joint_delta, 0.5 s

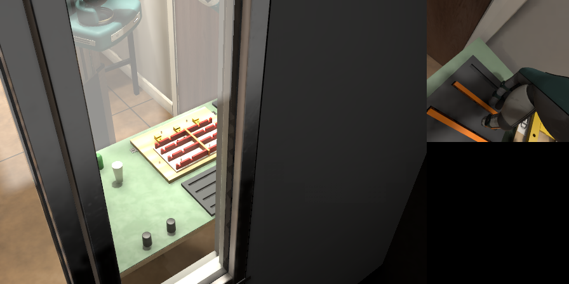R joints -30 82 58 21 -28, 622 316 38, -6 -36 -93, 56 76 -33, 20, tips 15 14 125, 22 47 122, 4 50 122. Torso joints 838. Base. Camera 1104 -1374 1257, -29 69 -66, 92 39 1

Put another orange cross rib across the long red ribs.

R499533464499500498t500502500i499500500m500500499 B500500500
